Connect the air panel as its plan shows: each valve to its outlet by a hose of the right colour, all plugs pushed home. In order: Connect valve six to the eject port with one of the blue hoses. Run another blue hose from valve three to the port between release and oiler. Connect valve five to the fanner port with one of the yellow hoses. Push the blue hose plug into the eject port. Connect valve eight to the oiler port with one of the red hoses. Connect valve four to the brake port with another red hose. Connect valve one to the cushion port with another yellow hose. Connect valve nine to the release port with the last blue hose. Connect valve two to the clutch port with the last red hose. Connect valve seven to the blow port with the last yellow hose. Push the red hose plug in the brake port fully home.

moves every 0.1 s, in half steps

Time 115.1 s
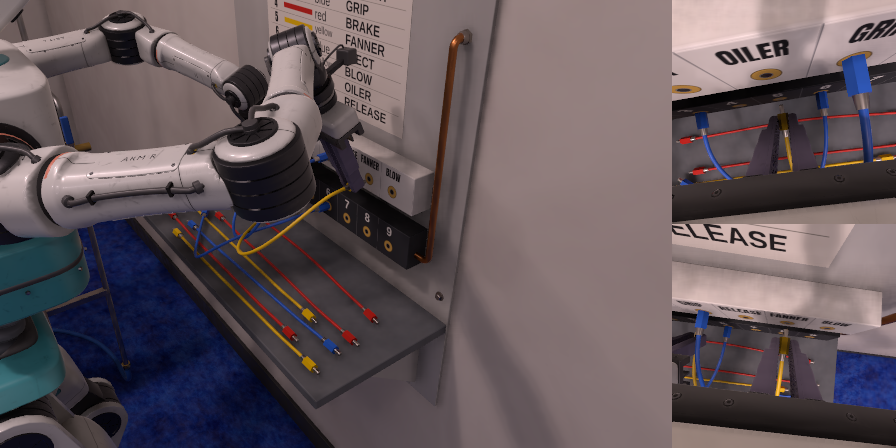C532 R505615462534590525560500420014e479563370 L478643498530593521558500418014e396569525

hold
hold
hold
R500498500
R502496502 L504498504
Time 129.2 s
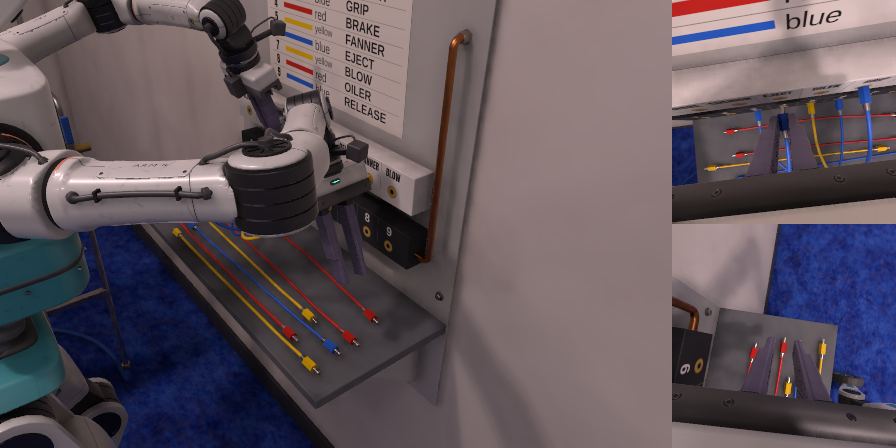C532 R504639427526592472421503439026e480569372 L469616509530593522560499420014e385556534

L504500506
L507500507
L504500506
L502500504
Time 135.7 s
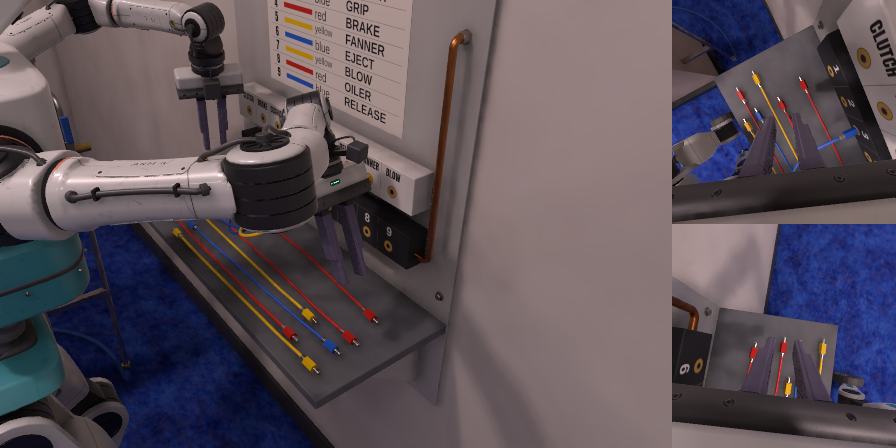C532 R504640427526592472421504439026e480568372 L432629528495599514594500535024e367560549

R498538500500502502500 L490552505494466498500
R498546500 L492560503496466498500
R498546500 L492568503496468496500
R498544500 L494570502496476496500
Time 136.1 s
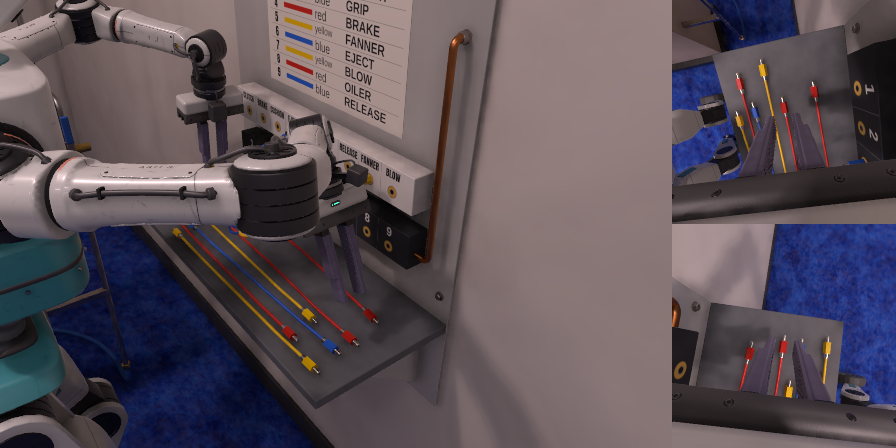C532 R503650427525592471421503439026e481571373 L430643528495599508582500557024e365566551

R498546500502502498500 L496570500498486498500
R498546500 L502574498
R498544500 L504576496
R498534500 L504562496
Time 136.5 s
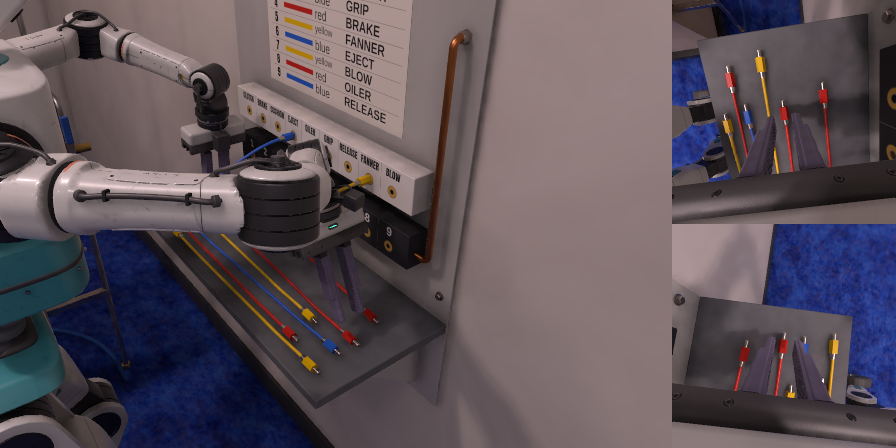C532 R503660427526592471420504440026e481575374 L431659528494600508580500560024e366574552

R498522500500500500500 L504542496
R500510500 L502522498
R500502500
hold
hold
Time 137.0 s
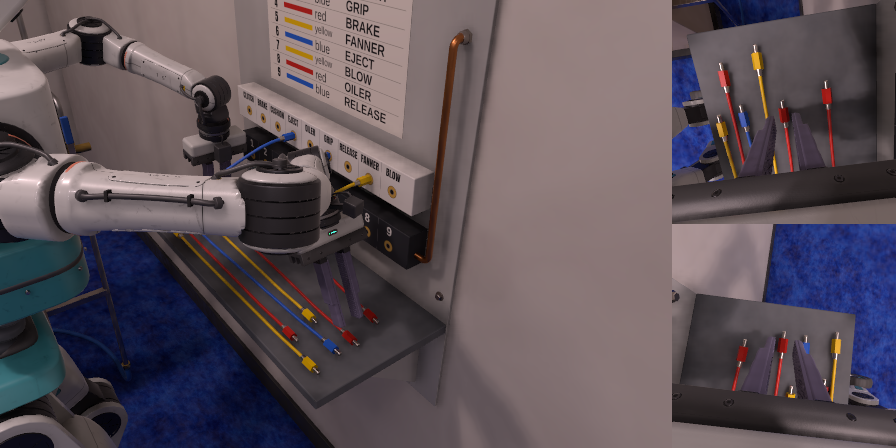C532 R503662427526592471420504440026e481577375 L431664527495600508580500560024e367577551

hold
hold
R500510500 L500510500
R500522500 L500522502
R500528502 L500526502
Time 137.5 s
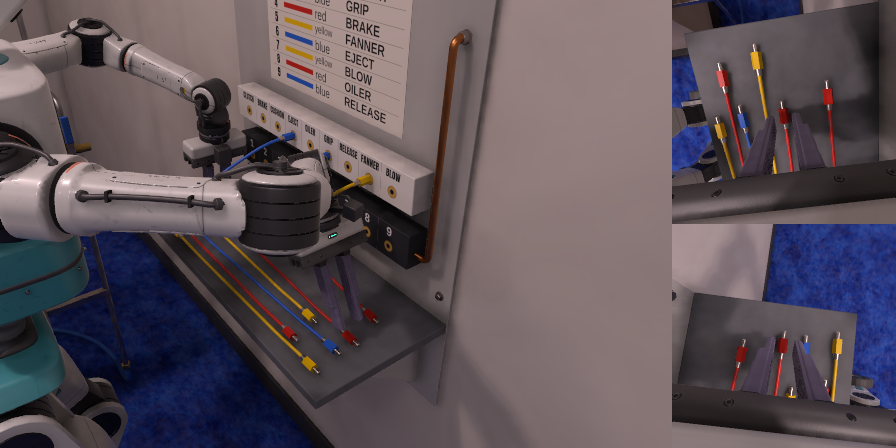C532 R503664427526592471420504440026e481578376 L431666528495600508580500560024e367579551

R500526502 L500526502
R502526500 L498526500
R502524500 L498524500
R500520500 L500520500
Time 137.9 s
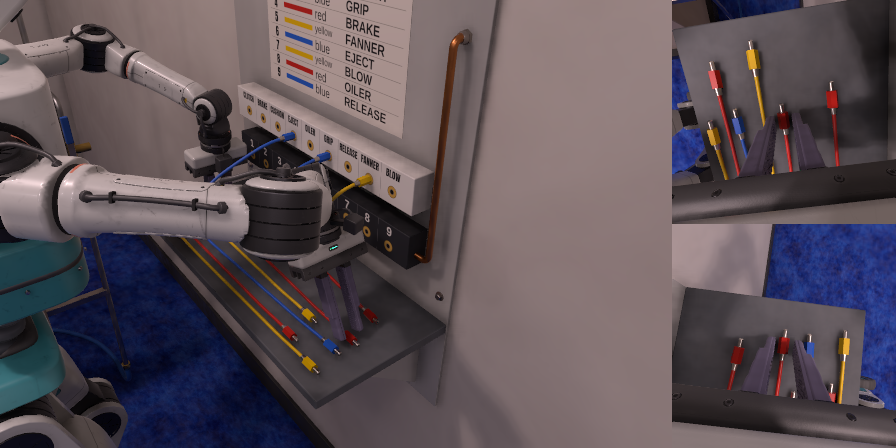C532 R503670427525592471420504440026e481580377 L431671528495600508580500560024e368581551

R500512500 L500514500e506500498
hold
R500500500
hold
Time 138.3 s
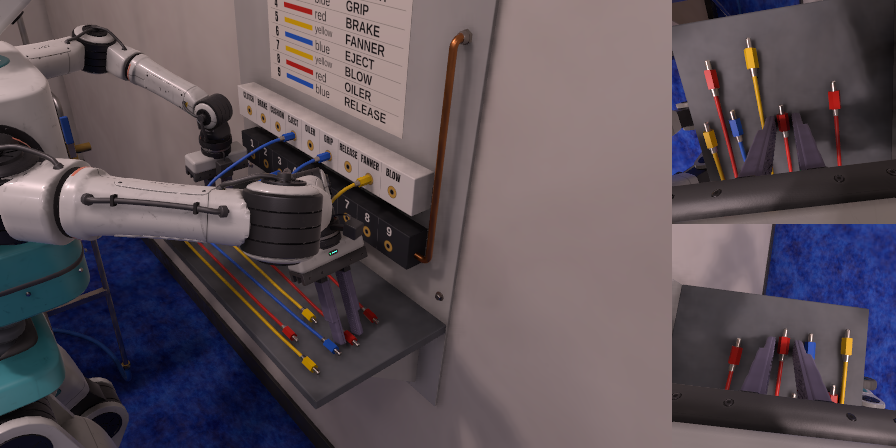C532 R503672427526592471420504440026e481582377 L431673528495600508580500560024e368581551

hold
R500502500500500500474 L500500500500500500476
hold
R500500500
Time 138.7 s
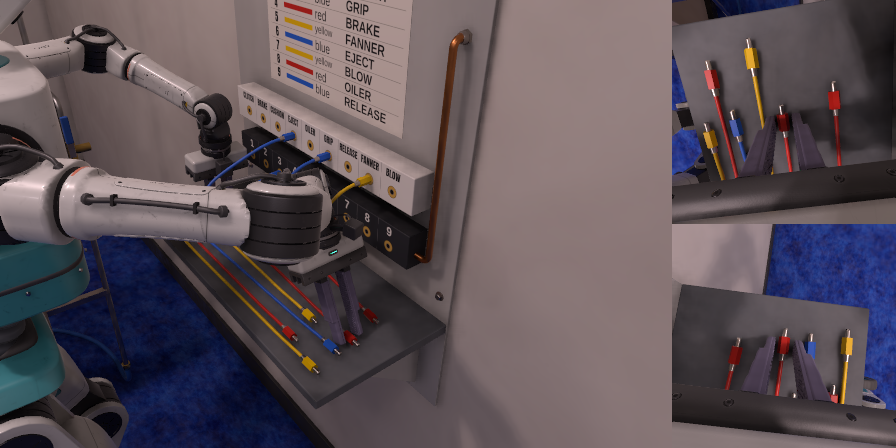C532 R503672427526592472420504440018e481582377 L431673528495600508580500560024e368581551

hold
hold
hold
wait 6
R498474502 L498474500
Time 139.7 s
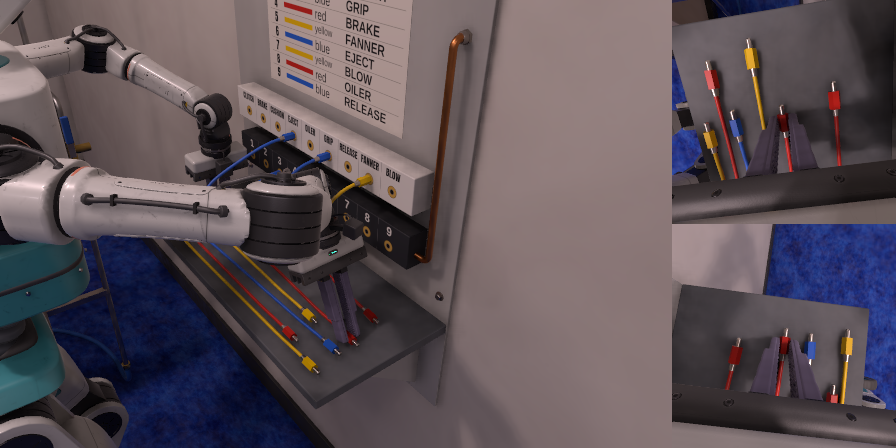C532 R503672427526592472420504440014e481582377 L431673528495600508580500560014e368581551

R498448504 L498450498
R496438502 L498440498
R496442500 L498440498
R496442502 L498440498
